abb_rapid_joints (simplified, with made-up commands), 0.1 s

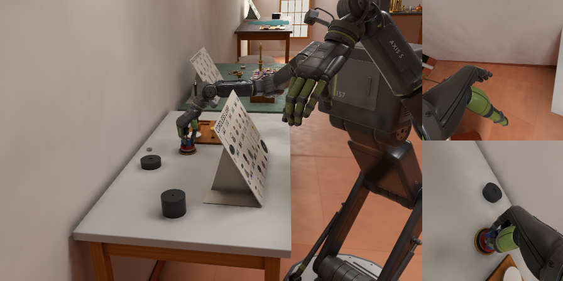R joints -25 55 32 96 59 -60 -1, 365 -571 55, -3 0 -100, 98 -20 -3, 4, tips 15 32 125, 16 59 126, 6 44 68, -10 41 60, -22 40 54. L joints 87 30 -36 89 51 -115 33, 549 215 436, 0 0 -100, -100 0 0, 96, tips 15 12 123, 21 -106 124, 4 -106 125, -13 -107 122, -28 -104 102. Torso joints 422. Base. Camera 1148 733 708, -52 -76 -40, -82 58 -3
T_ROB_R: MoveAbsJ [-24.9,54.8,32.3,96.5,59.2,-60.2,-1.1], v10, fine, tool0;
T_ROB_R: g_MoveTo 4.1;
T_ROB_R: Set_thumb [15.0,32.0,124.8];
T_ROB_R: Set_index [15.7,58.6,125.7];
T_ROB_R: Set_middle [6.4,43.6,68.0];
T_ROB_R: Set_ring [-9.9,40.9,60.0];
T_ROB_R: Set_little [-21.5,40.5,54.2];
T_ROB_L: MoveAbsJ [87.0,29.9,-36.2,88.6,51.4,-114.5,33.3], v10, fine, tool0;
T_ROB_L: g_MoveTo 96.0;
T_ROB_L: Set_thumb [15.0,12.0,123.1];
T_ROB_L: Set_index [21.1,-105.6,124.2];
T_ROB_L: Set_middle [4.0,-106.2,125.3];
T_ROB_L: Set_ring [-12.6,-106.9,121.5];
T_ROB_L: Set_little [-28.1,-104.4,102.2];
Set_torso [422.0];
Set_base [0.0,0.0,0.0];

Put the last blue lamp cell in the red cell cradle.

T_ROB_R: MoveAbsJ [-24.7,54.7,32.0,96.2,59.0,-59.9,-1.3], v30, fine, tool0;
T_ROB_R: g_MoveTo 0.0;
T_ROB_R: Set_thumb [15.8,39.1,122.9];
T_ROB_R: Set_index [16.6,52.0,123.8];
T_ROB_R: Set_middle [6.3,43.5,67.7];
T_ROB_R: Set_ring [-10.0,41.1,59.9];
T_ROB_R: Set_little [-21.2,40.5,54.1];
Set_base [0.1,0.0,0.0];
